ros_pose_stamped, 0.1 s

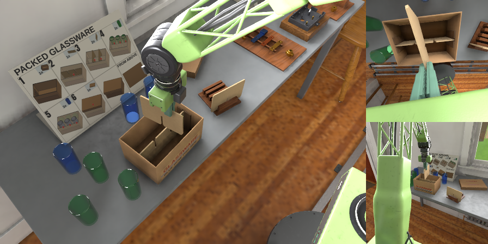R 706 159 219, 0 0 -100, 10 -99 1, 3. Base. Camera 390 540 907, 32 -46 -83, -81 -59 1
pose: {position: {x: 0.7057, y: 0.1591, z: 0.2187}, orientation: {x: 0.999, y: 0.050, z: 0.001, w: 0.003}}
gripper: {position: 0.0029}
base: {forward: 0.0000, left: 0.0000, turn_left: 0.000}

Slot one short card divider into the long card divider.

pose: {position: {x: 0.7082, y: 0.1924, z: 0.2171}, orientation: {x: 1.000, y: -0.011, z: -0.001, w: 0.001}}
gripper: {position: 0.0000}
base: {forward: 0.0000, left: -0.0001, turn_left: 0.000}
